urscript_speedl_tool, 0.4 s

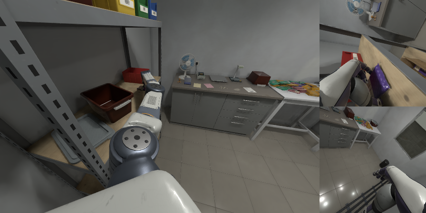R 362 93 86, 0 100 0, 94 0 34, 96, tips 15 -12 123, 21 106 124, 4 106 125, -13 107 122, -28 104 102. L -148 451 916, -51 83 24, -40 2 -92, 47, tips 13 -3 124, 15 -87 125, 6 -44 74, -10 -40 66, -21 -39 59. Base. Camera 464, 0 59 81, 100 0 0

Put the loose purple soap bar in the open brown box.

speedl(in_tool([0.000, 0.000, 0.000, 0.00, 0.00, 0.00]), a=5) # right
rq_move(0) # right
set_thumb([0.000, 0.000, 0.000]) # right
set_index([0.000, 0.000, 0.000]) # right
set_middle([0.000, 0.000, 0.000]) # right
set_ring([0.000, 0.000, 0.000]) # right
set_little([0.000, 0.000, 0.000]) # right
speedl(in_tool([-0.036, 0.000, -0.056, 0.00, 0.00, 0.00]), a=5) # left
rq_move(177) # left
set_thumb([-0.002, -0.023, 0.002]) # left
set_index([0.002, 0.026, 0.000]) # left
set_middle([0.000, 0.000, -0.008]) # left
set_ring([0.000, 0.000, -0.005]) # left
set_little([-0.002, 0.000, -0.005]) # left
set_base([0.000, 0.000, 0.000])
